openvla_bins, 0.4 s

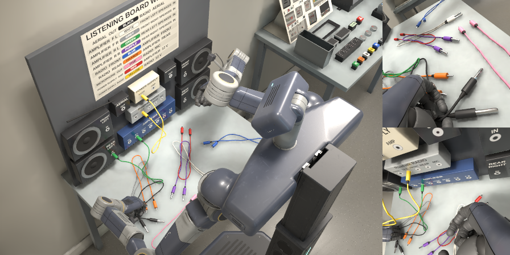R 40 -79 1705, -32 93 -19, -56 -2 83, 13, tips 18 27 106, 17 66 108, 7 43 74, -10 40 66, -21 39 60. L -209 361 1710, 12 69 72, -59 63 -50, 3, tips 18 -34 106, 18 -58 107, 7 -44 69, -10 -42 60, -22 -40 55. Base. Camera 1571, 2 -62 -79

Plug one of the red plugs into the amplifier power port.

128 128 128 128 128 128 33 128 128 128 128 128 128 128 128 128 128 128 128 128 128 128 128 128 128 128 128 128 34 128 129 128 128 126 128 129 128 129 128 128 128 128 128 129 128 128 128
